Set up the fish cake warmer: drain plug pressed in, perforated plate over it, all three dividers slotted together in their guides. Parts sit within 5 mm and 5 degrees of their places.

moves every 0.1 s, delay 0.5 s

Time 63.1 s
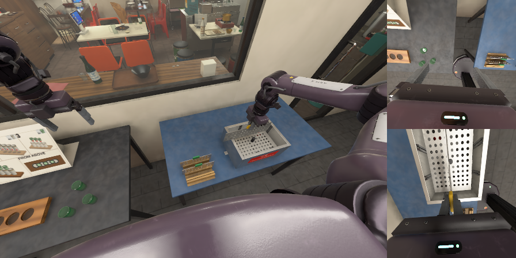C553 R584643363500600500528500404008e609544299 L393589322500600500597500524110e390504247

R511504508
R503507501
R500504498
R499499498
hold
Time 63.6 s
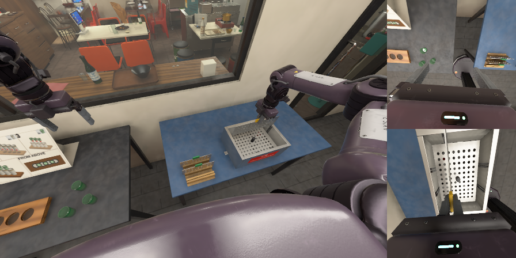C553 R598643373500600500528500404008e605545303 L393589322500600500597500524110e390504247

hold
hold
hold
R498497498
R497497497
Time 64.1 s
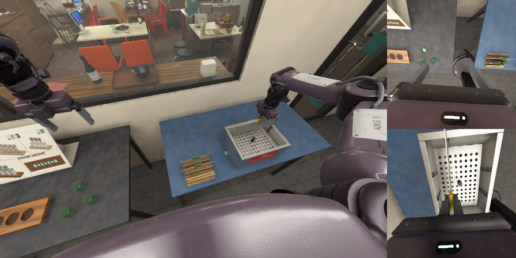C553 R600646374500600500528500404008e603547305 L393589322500600500597500524110e390504247

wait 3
R499499498
R499501498
R499504498
R499506499e493502506
R499507499e492501507
R499507498
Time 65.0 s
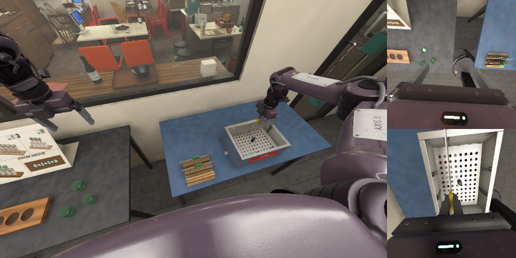C553 R599646374500600500528500404008e603547305 L393589322500600500597500524110e390504247

R500507497
R499506498
R499504498
R499502498
hold
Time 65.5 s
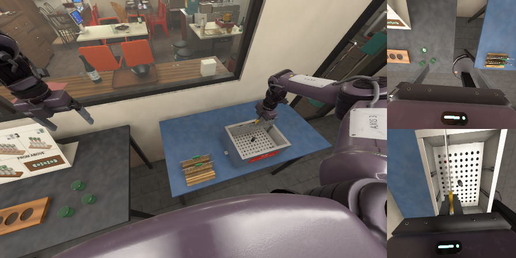C553 R599650374500600500528500404008e602548306 L393589322500600500597500524110e390504247

hold
hold
R499499498
R499502498
R499505498
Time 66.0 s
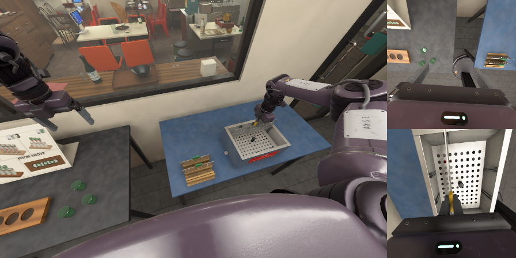C553 R599654374500600500528500404008e601549307 L393589322500600500597500524110e390504247

R500506498
R499508498
R499509498
R500510499
R500509499
R500509498
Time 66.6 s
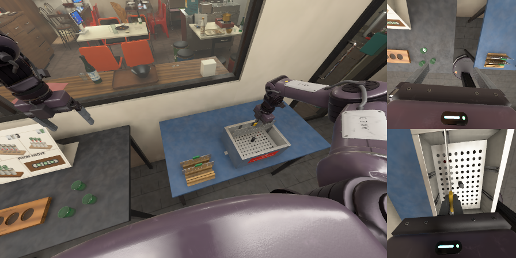C553 R599656374500600500528500404008e600551307 L393589322500600500597500524110e390504247

R499509497
R499508497
R500506498
R500504499
R499502499
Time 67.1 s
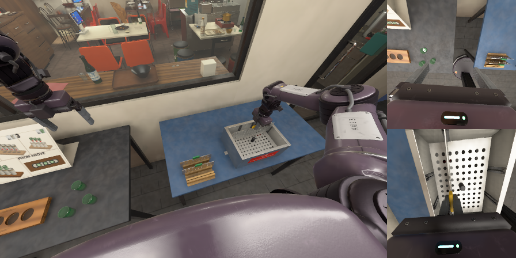C553 R600662374500600500528500404008e598554309 L393589322500600500597500524110e390504247

hold
hold
hold
R500499498
R500500498
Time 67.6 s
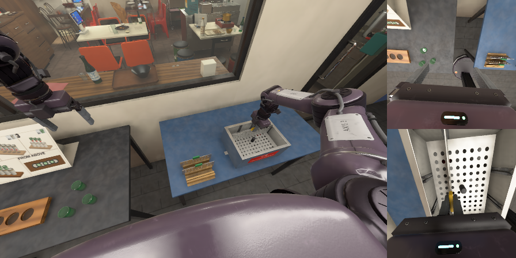C553 R600667374500600500528500404008e596557309 L393589322500600500597500524110e390504247

hold
hold
hold
R499501497500500501528
hold
hold
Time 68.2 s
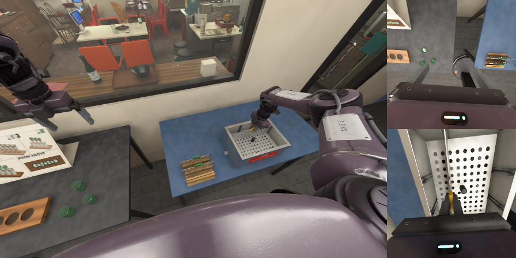C553 R600668375501600500528500404008e596558310 L393589322500600500597500524110e390504247

R499501498
hold
R500499499500500500500
R500498498
hold
hold
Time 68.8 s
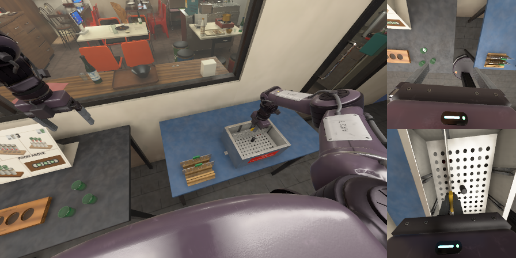C553 R600668375500600501528500404008e596558310 L393589322500600500597500524110e390504248

hold
hold
R499490498
R499480497
R499470497
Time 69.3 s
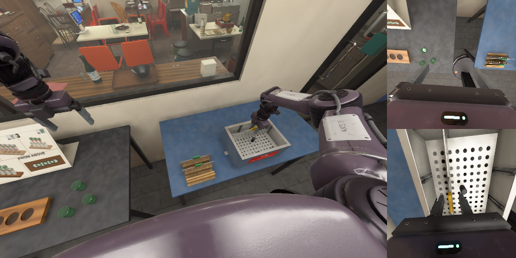C553 R600669374500600500528500404036e596558310 L393589322500600500597500524110e390504247

R498464497
R491467493
R481475487
R470488481
R462499477e505496497
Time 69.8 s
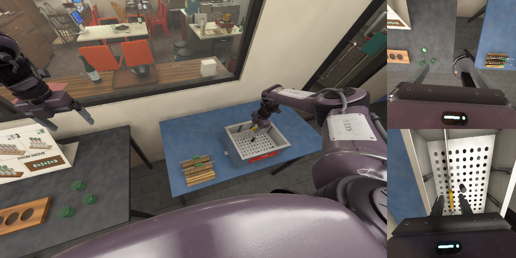C553 R600663374500600500528500404036e599554308 L393589322500600500597500524110e390504247

R459504474e502497499
R458505473
R457506474
R457506475
R457505475
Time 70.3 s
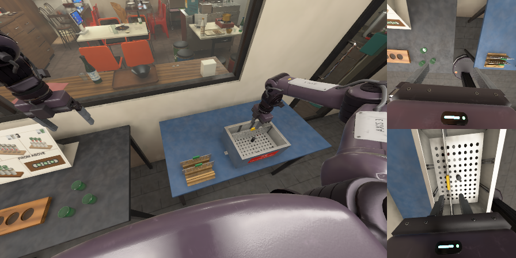C553 R592651370500600501528500404036e605548303 L393589322500600500597500524110e390504248

R457504474
R457504473
R458505473e483502514
R459506473
R458506474
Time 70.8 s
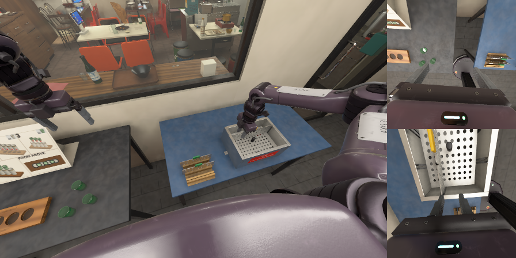C553 R568654356500600500528500404036e606548303 L393589322500600500597500524110e390504248

R458506473
R458505473
R458505474
R458506474e468510515
R460508474e465509514
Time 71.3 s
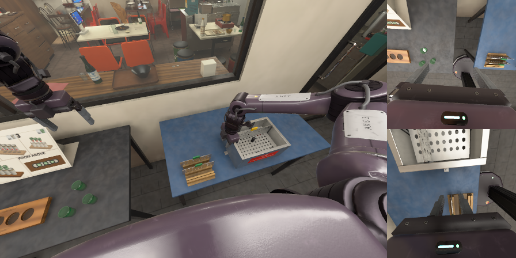C553 R545657342500600500528500404036e600550308 L393589322500600500597500524110e390504248

R464512477
R475525484
R487536491
R497538496
R502534499
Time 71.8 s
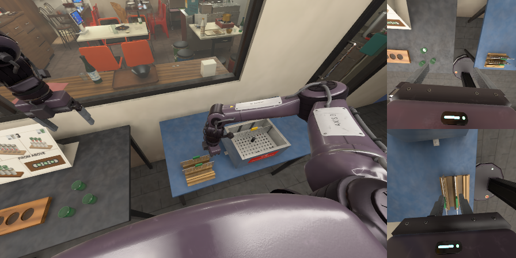C553 R521661328500600500528500404036e585556316 L393589322500600500597500524110e390504248

R502526500500500501500
R502518500e493508499
R501510499
hold
hold
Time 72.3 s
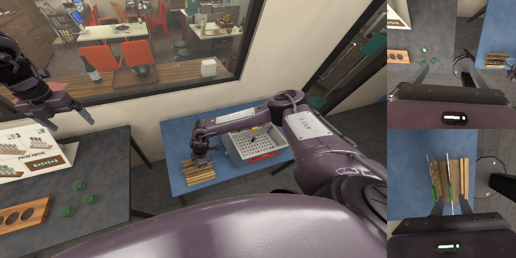C553 R509676321501600500528500404036e572566319 L393589322500600500597500524110e391504248

hold
hold
hold
R502499500
R503500500
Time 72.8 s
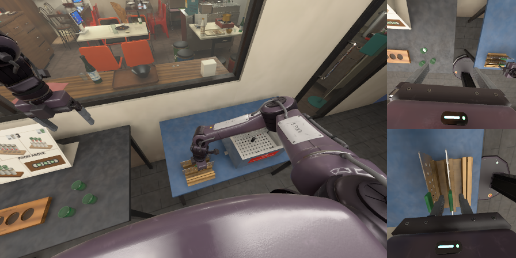C553 R509685321500600500528500404036e569570318 L393589322500600500597500524110e390504248

hold
hold
hold
R501499500500500500464
hold
hold
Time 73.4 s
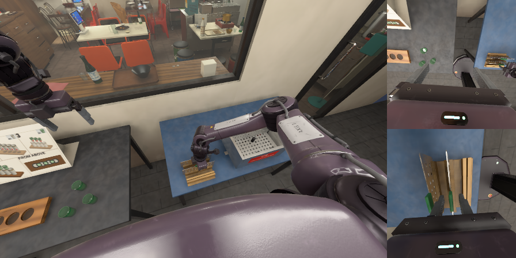C553 R510685321500600500528500404036e570570318 L393589322500600500597500524110e390504248

hold
hold
hold
hold
hold
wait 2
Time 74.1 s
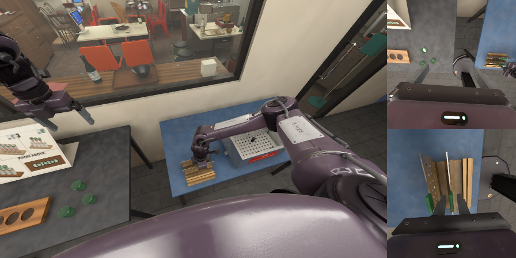C553 R510685321500600500528500404020e570570318 L393589322500600500597500524110e390504248

R501493499
R501486499
R500477499
R500470498
R500464498
R500462499
R500461500e505479503
